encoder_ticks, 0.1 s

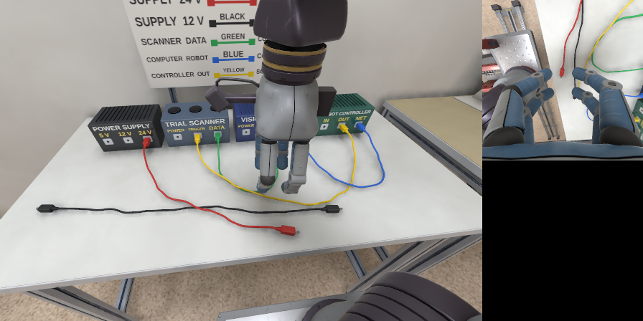R joints -25 -23 132 0 71 32, 534 104 1022, -1 0 -100, 99 -12 -1, 30, tips 19 -23 146, 18 23 147, -18 23 147, -18 -23 147. Torso joints 270. Base. Head -7 43. Camera 329 180 1247, 73 -9 -68, -12 -99 0
1761,1789,3546,2052,2860,2412,30,19,-23,146,18,23,147,-18,23,147,-18,-23,147,270,0,0,2048,1968,2538

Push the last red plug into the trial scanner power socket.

1758,1784,3544,2052,2867,2415,30,19,-23,146,18,23,147,-18,23,147,-18,-24,146,246,0,0,2048,1968,2538
